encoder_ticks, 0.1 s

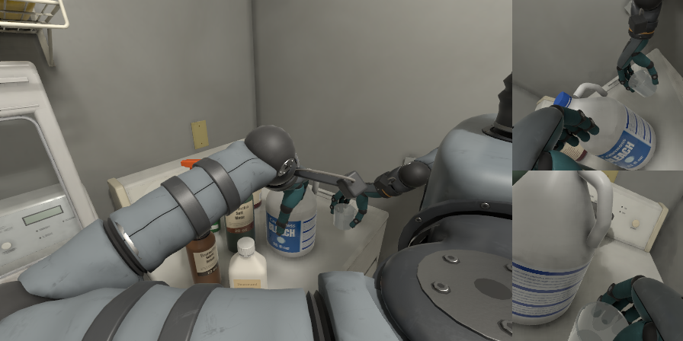R joints 59 104 -101 140 1 -33 104, 328 -283 1007, 19 23 -95, 97 -22 14, 52, tips 15 13 124, 21 79 125, 4 80 125, -12 74 122, -28 76 109. L joints 81 42 -69 139 69 -65 24, 329 -20 1162, 22 -11 -97, -30 94 -18, 88, tips 15 5 124, 21 -98 125, 4 -98 126, -13 -99 121, -27 -97 106. Torso joints 855. Camera 88 300 1430, 66 -63 -41, -71 -71 -4
2721,3234,895,3639,2063,1673,3236,52,15,13,124,21,79,125,4,80,125,-12,74,122,-28,76,109,2968,2531,1260,3626,2828,1312,2323,88,15,5,124,21,-98,125,4,-98,126,-13,-99,121,-27,-97,106,855

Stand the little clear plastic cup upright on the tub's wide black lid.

2718,3237,904,3628,2076,1688,3228,37,16,21,124,21,73,125,4,77,125,-12,73,122,-28,76,109,2968,2531,1260,3626,2828,1312,2323,88,15,5,124,21,-98,125,4,-98,126,-13,-99,121,-28,-99,105,855
